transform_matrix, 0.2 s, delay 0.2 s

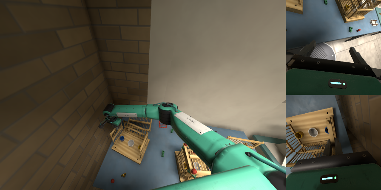R 579 126 200, -1 -1 -100, 57 82 -2, 11. L 114 16 168, 30 -67 -69, -70 -64 32, 110. Base. Head -10 40. Camera 137 -13 892, 75 -13 -65, -17 -98 0
right matrix: -0.821 0.571 -0.008 0.579 0.572 0.820 -0.013 0.126 -0.001 -0.015 -1.000 0.200; gripper: 0.011
left matrix: 0.653 -0.697 0.296 0.114 -0.383 -0.641 -0.665 0.016 0.653 0.321 -0.686 0.168; gripper: 0.110
base: 0.000 0.000 0.000
head: -0.176 0.700

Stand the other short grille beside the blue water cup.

right matrix: -0.820 0.572 -0.009 0.579 0.572 0.820 -0.015 0.125 -0.001 -0.018 -1.000 0.190; gripper: 0.036
